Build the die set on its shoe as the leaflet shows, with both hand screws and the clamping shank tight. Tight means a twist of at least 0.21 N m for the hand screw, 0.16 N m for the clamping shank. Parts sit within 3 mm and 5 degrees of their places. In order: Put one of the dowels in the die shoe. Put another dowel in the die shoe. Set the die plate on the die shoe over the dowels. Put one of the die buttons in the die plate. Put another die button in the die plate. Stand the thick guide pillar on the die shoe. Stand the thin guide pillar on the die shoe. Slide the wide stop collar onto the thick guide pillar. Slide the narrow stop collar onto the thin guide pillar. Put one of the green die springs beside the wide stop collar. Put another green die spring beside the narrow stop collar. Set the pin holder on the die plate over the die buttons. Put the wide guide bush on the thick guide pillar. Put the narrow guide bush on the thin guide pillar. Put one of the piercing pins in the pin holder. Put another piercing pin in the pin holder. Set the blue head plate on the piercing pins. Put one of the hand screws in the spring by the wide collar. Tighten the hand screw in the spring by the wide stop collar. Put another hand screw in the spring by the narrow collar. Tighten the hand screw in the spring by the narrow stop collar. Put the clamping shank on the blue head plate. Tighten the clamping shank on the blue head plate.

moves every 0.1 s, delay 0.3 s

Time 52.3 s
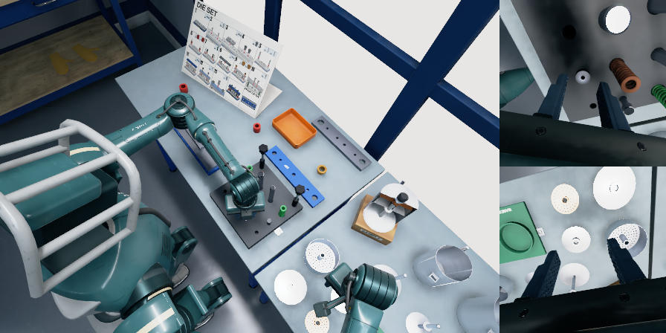C562 R550695264500600499440500580061e517663201 L493730326500600500599500511038e447671385

L500509500
L500506500
Le500498500
hold
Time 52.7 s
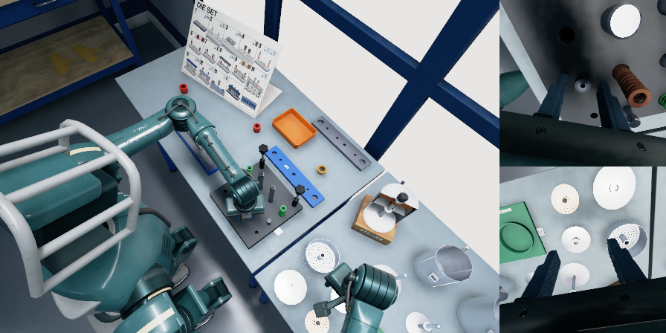C562 R550695264500600499440500580061e517663201 L493736326500600500599500511038e447675385

hold
L500500500500500500461
L500500500
hold
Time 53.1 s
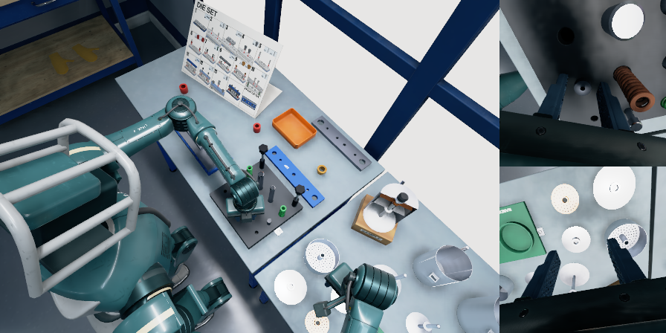C562 R550695264500600499440500580061e517662200 L493737326500600500599500511038e447674385

hold
hold
hold
hold
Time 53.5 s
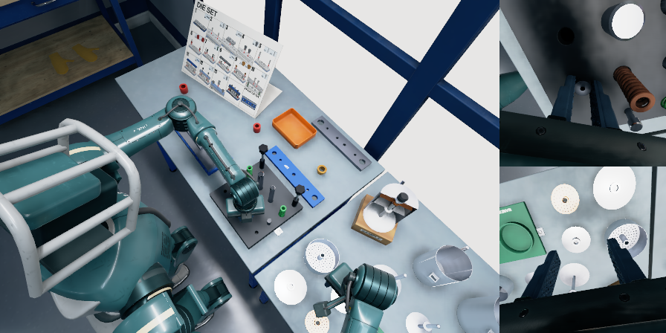C562 R550695264500600499440500580061e517662200 L493737326500600500599500511020e447674385

hold
L500494500
L500486500
L500478500
L497473503
L488475512500497500500
L479480522500493500500
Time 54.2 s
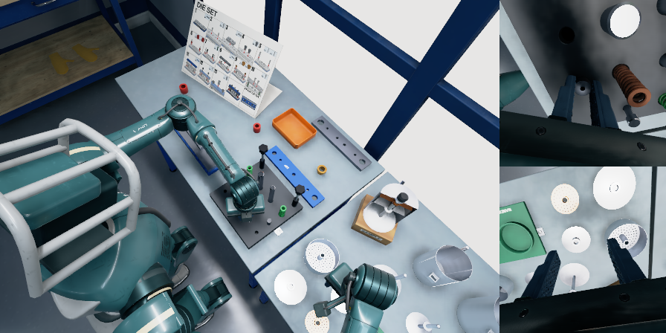C562 R550695264500600499440500580061e517662200 L493734326500600500599500511019e447673385

L471485535500489501500e468489531
L466488544500488501500
L465492549500488501500
L466494552500489501500
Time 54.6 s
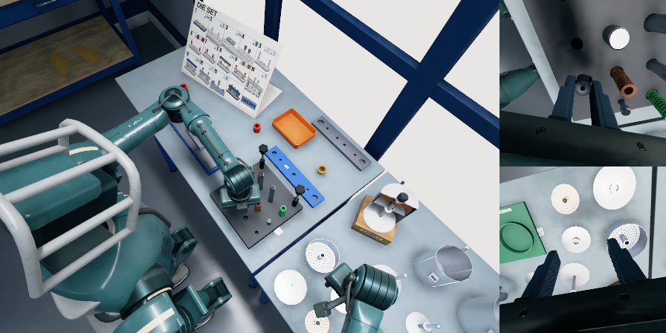C562 R550695264500600500440500580061e517662200 L488724331501600500599499515019e442668391

L468496553500490501500
L470497554500490500500e443499523
L472498555500490500500
L474499556501491501500
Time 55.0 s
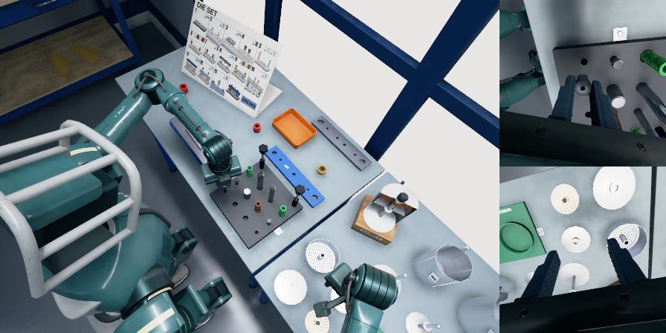C562 R550695264500600500440500580061e518663201 L474720351500600500595500532019e422666406

L475500556501491501500
L477501556500490500500
L480502551500491500500
L484504544501492501500e473500499
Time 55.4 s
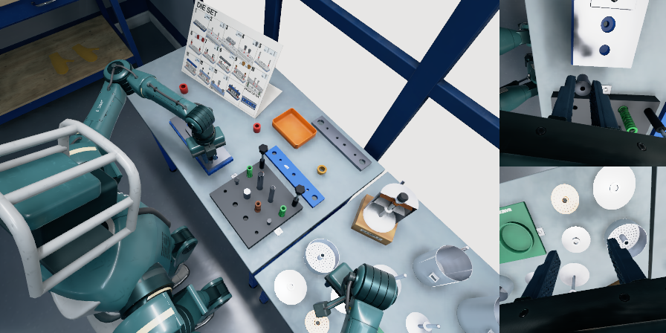C562 R550695264500600500440500580061e517663200 L462719374500600500589500545019e397667414

L490506531501495501500
L495507518
L498505507500499500500
hold
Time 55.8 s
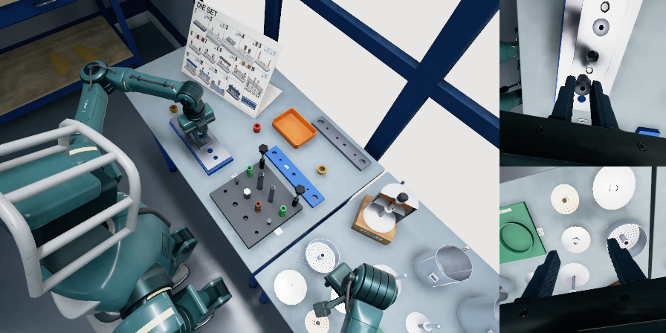C562 R550695264500600500440500580061e517662200 L453720396500600499582500557019e380669414

hold
hold
hold
hold
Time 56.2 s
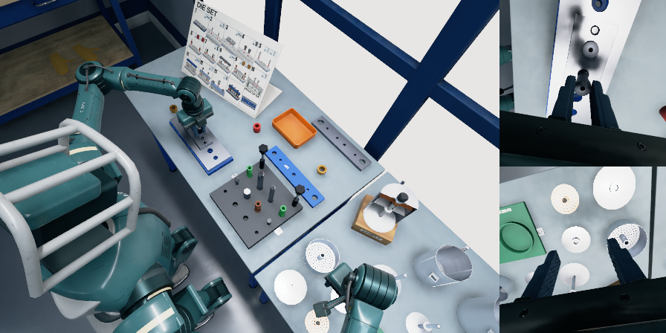C562 R550695264500600499440500580061e517662200 L452722401500600500581500559019e378669414

L501499499
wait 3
L500501500
L500503500
L500505501
L500505501
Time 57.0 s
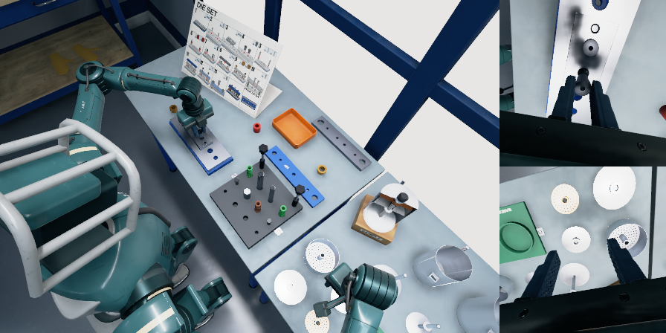C562 R550695264500600499440500580061e517662200 L452722400500600500581500559019e378669414

L500505501
L500505500
L500504500
L500504500
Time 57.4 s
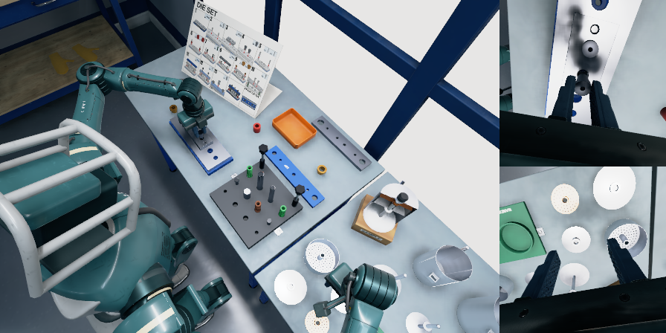C562 R550695264500600499440500580061e517662200 L452724401500600500581500559019e378670414

L500504500
L500504500
L500504500
L500505500
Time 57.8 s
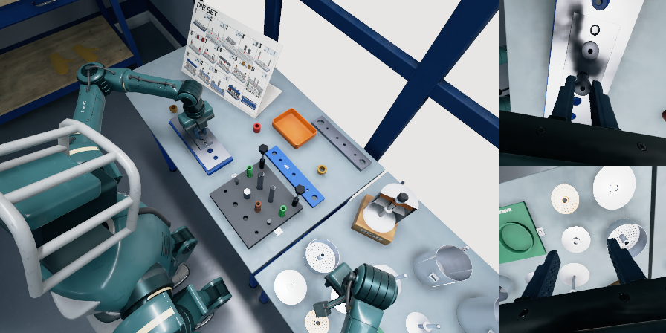C562 R550695264500600499440500580061e517662200 L452725401500600500581500559019e378671414

L500506500
L500505500
L500505500
L500505500
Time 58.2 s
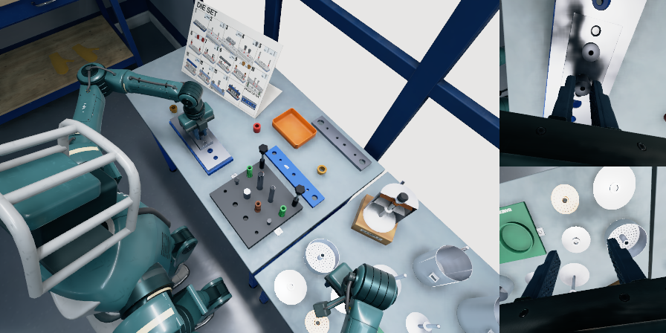C562 R550695264500600499440500580061e517662200 L452727401500600500581500559019e378671414

L500505500
L500505500
L500504500
hold
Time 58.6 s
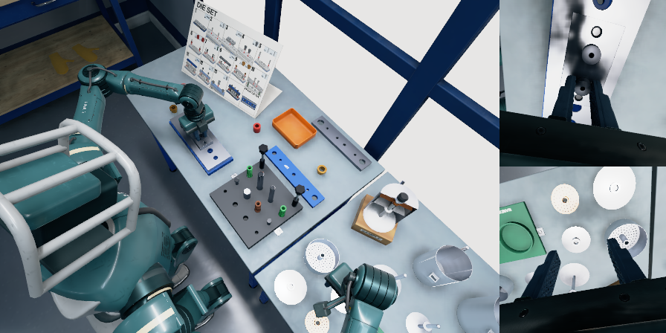C562 R550695264500600499440500580061e517662200 L452729401500600500581500559019e378672414

L500503500500500500500
hold
hold
L500500500
hold
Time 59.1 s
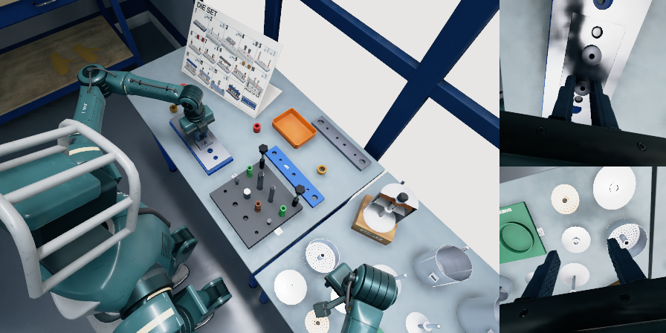C562 R550695263500600500440500580061e517662200 L452730401500600500581500559019e378672414

hold
hold
L500500500500500500514
hold
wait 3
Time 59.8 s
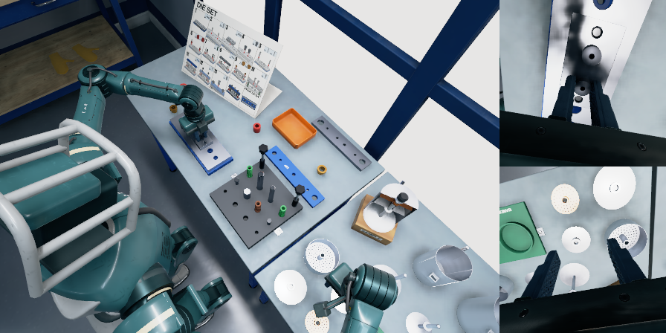C562 R550695264500600499440500580061e517662200 L452730401500600500581500559023e378672414

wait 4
L500500501
hold
hold
L500495500
L501487499500500500504
L506472494500501500500
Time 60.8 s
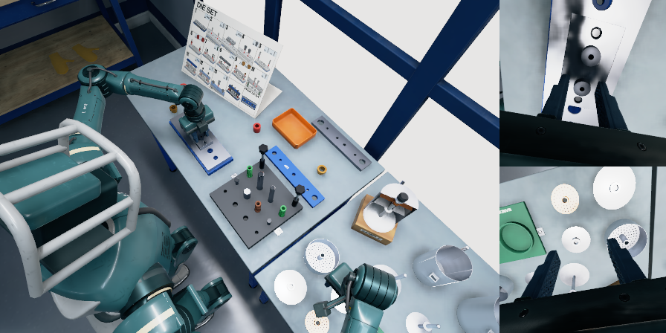C562 R550695264500600499440500580061e517662200 L452730401500600500581500559033e378672414

L513460487500502500500
L526457478500504500500
L536462469500506500500e546481498
L543470462500507500500e554481494
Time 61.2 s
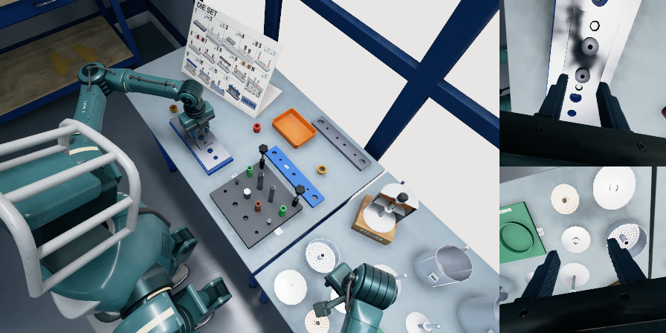C562 R550695264500600499440500580061e517662201 L455719398500600500582500558037e381669414

L545476459500507500500e557484489
L547483458500506500500e558487484
L548489458500506500500e557489479
L549494457500506500500
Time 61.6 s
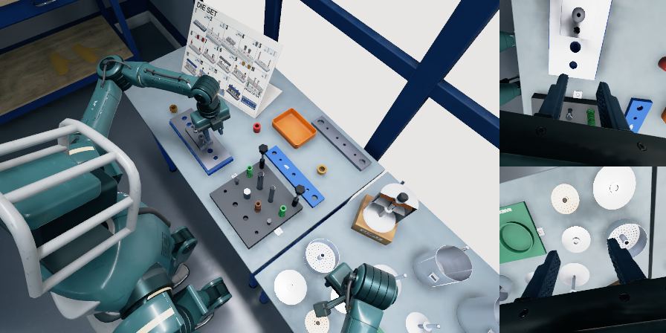C562 R550695264500600499440500580061e517662200 L469707386500600500586500551037e396663413

L548499457500506500500
L545504460500506499500
L539507466499506499500
L528507476499504499500
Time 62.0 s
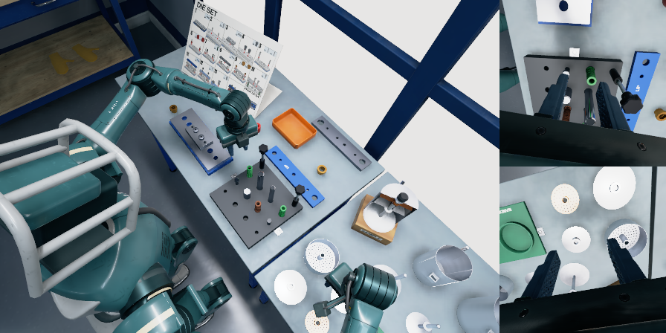C562 R550695264500600499440500580061e517662201 L490702367499600500590501543037e422658404

L517507486500502499500e515500486
L507505495
L502502499
hold
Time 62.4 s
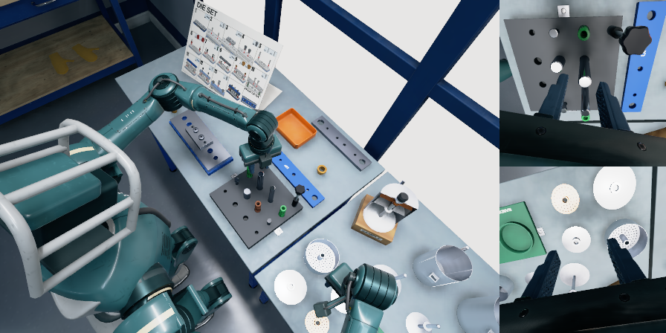C562 R550695263500600499440500580061e517662201 L504704354499600500593501537037e439659392

hold
L500506500
L500514500
L500521500
L500524500
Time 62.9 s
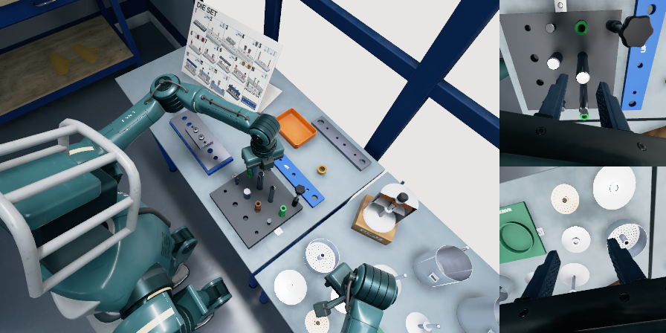C562 R550695264500600499440500580061e517662200 L505706354500600500593500536037e440660391

L500521500
L500514500
L500508500
L500505501
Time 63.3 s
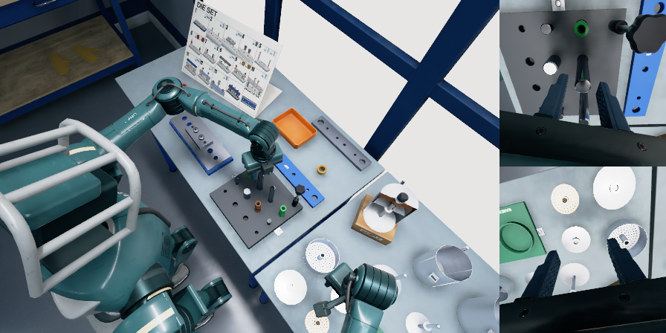C562 R550695264500600499440500580061e517662200 L505715353500600500593500536037e441664392

L500503501
L500501500
hold
L500500500500500500462
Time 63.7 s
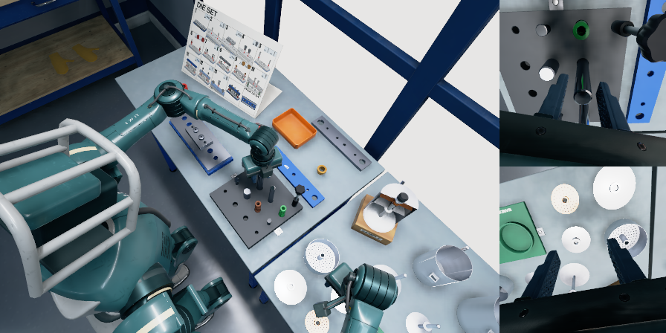C562 R550695264500600499440500580061e517662200 L505718354500600500593500536037e440666392

hold
hold
hold
hold
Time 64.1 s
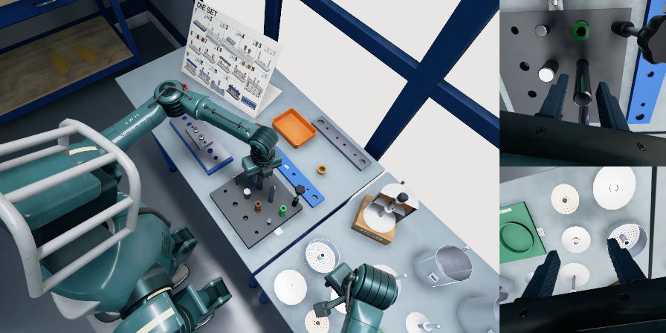C562 R550695264500600499440500580061e517662200 L505718354500600500593500536032e440666392

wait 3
L500492500
L500482500
L499466501e499480498
L495452503e496474499
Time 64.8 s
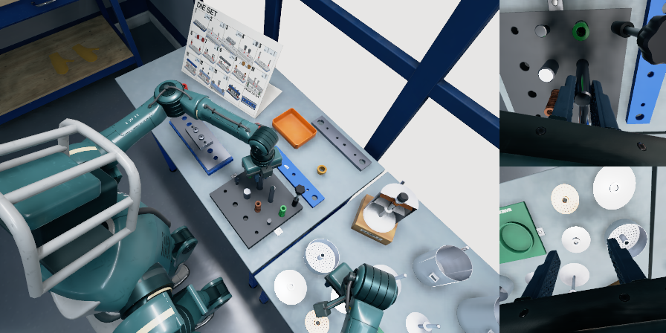C562 R550695264500600499440500580061e517662200 L505718354500600500593500536019e440666392

L485446512500499500500e487473506
L474449521500498500500e476477515
L464459532500496500500e465482523
L458470538500495500500e454481526
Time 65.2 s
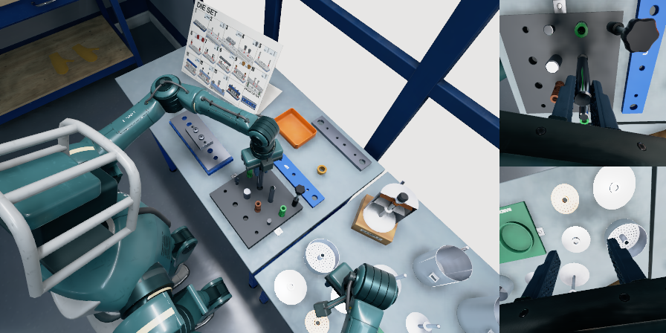C562 R550695264500600499440500580061e517662200 L505705354500600500593500536019e440659392

L454482542500495500500e448487527
L452491544500496500500e445497526
L451499546500496501500e445507524
L453504546500495501500e446511519
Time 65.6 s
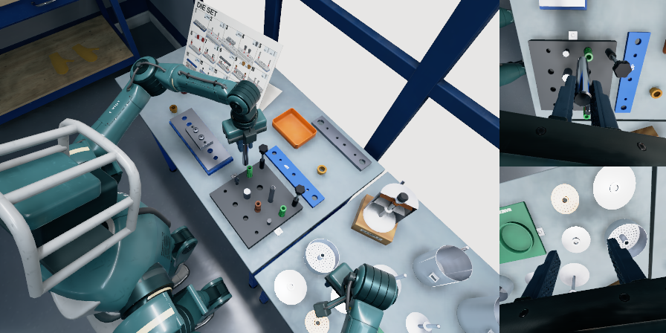C562 R550695264499600500440500580061e517662200 L491688367500600500591500541019e425650400

L453509547500495501500e446514515
L454513547500496501500e446517511
L455517546500496501500e448519507
L457519546500496500500e450517502
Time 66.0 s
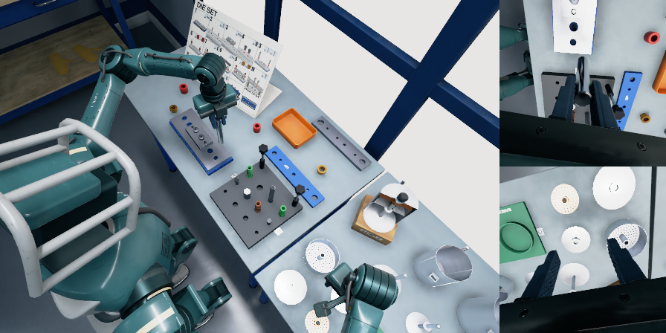C562 R550695264500600500440500580061e517662200 L470686386500600500588500547019e402651410

L458522546500495500500
L460524545500495500500
L464526541500496501500
L469524535501497501500
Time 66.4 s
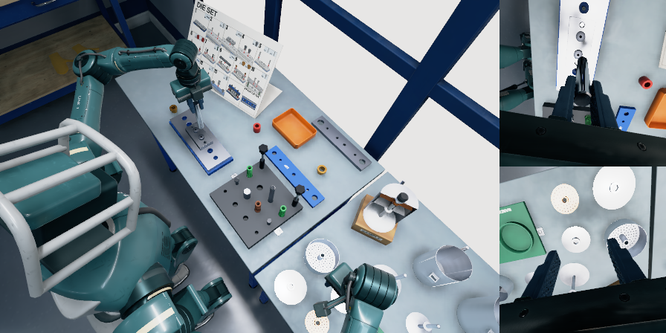C562 R550695264500600500440500580061e517663201 L449694408501600500585500553019e374661413

L478518525501497500500
L487511515
L495504507
hold
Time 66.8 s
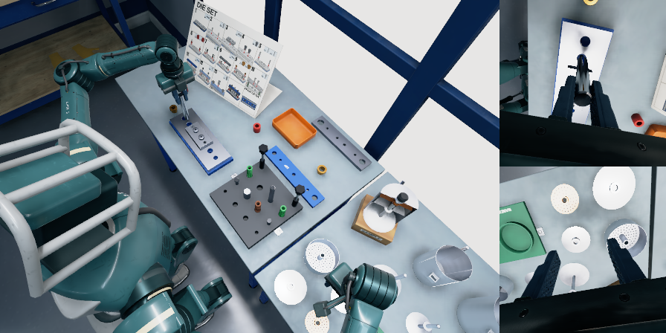C562 R550695264500600500440500580061e517663201 L436704423500600500582500557019e363666411

hold
hold
hold
hold
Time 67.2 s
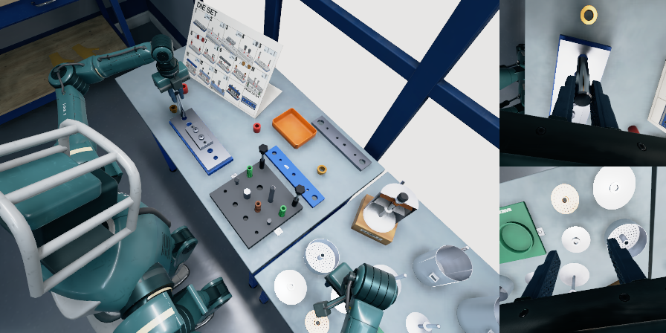C562 R550695264500600499440500580061e517663201 L432707427500600500581500559019e360668410

L500501500
L500503500
L500504500
L500504500
L500504500
L500504500
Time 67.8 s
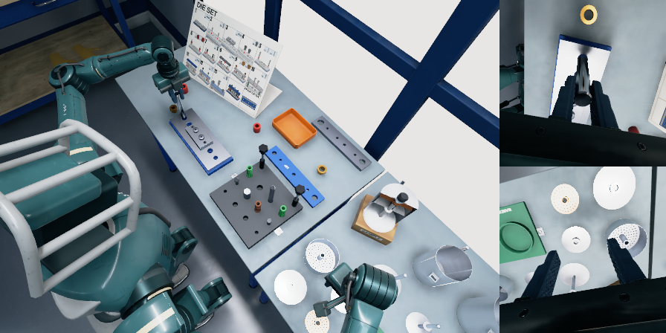C562 R550695264500600499440500580061e517663201 L432708427500600500581500559019e360668410

L500503500
L500503500
L500503500
L500503500
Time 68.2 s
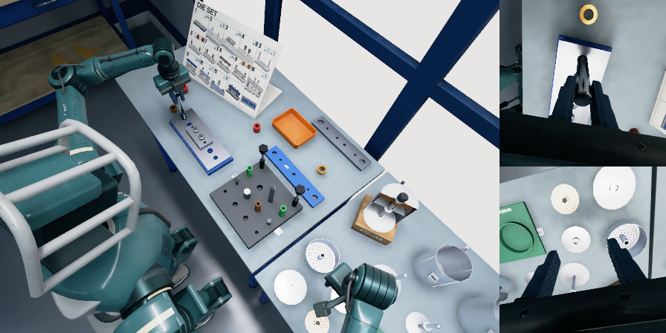C562 R550695264500600499440500580061e517663201 L432710427500600500581500559019e360668410

L500503500
L500504500
L500504500
L500503500
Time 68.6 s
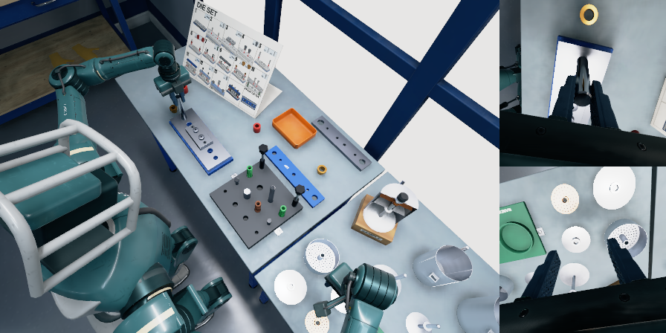C562 R550695264500600499440500580061e517663201 L432712427500600500581500559019e360669410

L500503500
L500504500
L500504500
L500503500
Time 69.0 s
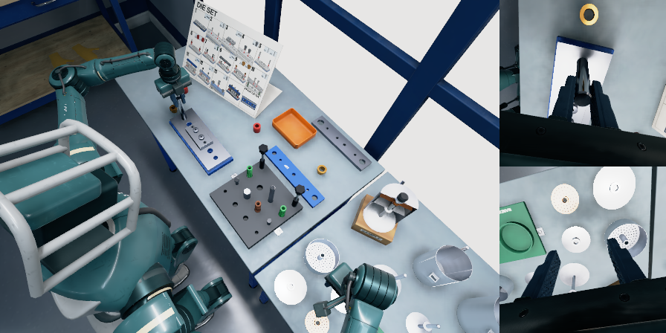C562 R550695264500600499440500580061e517663201 L432714427500600500581500559019e360669410

hold
hold
L500499500
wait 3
L500500500500500500514
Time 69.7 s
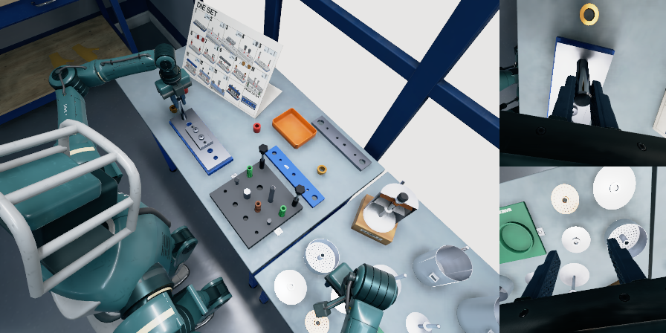C562 R550695264500600499440500580061e517663201 L432715427500600500581500559019e359669410

hold
hold
hold
hold
hold
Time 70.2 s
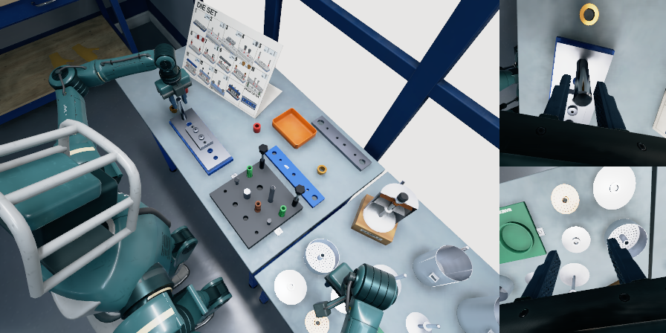C562 R550695264500600499440500580061e517663201 L432715427500600500581500559033e359669410

L500494500
L500487500
L500479499
L501474498
L508476492
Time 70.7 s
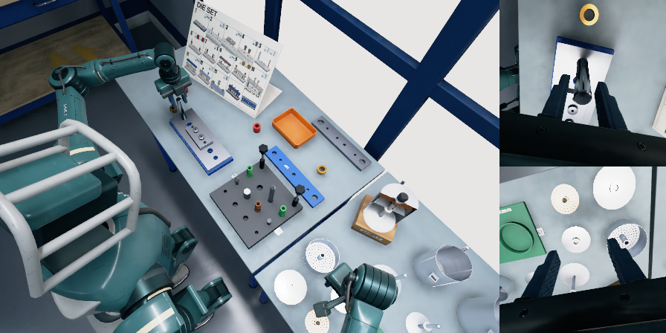C562 R550695264500600499440500580061e517663201 L432713428500600500581500559033e360669410

L518482482500501501500
L530487469500503501500
L538490460500504500500e535490507
L543493454500504500500e540489506
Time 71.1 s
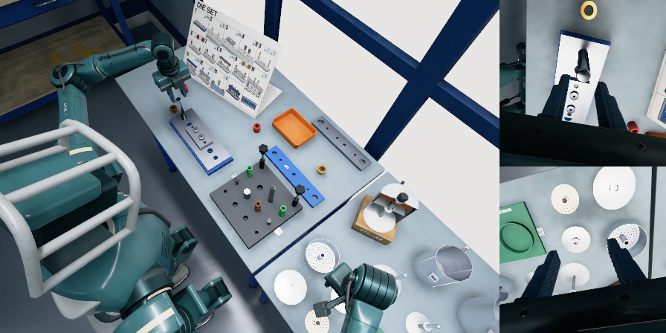C562 R550695264500600499440500580061e517663201 L435704425500600500581500559033e362667410

L545495453500504500500e544489504
L546497452499504500500e548490501
L546499452499504499500e551490497
L546500452500504499500e553490493
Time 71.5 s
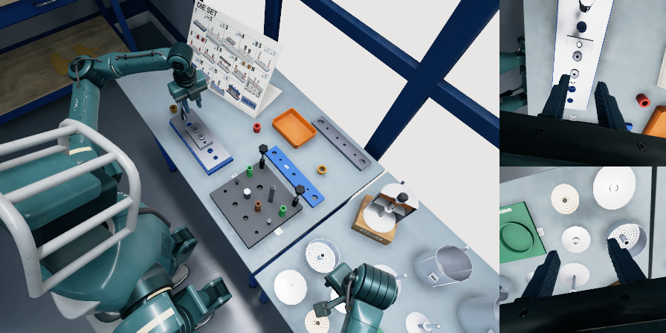C562 R550695264500600499440500580061e517662201 L451700408500600501584500554033e376663413

L545501453500504500500
L545502453499504500500
L545504452499504499500
L545505452500504499500e553495475
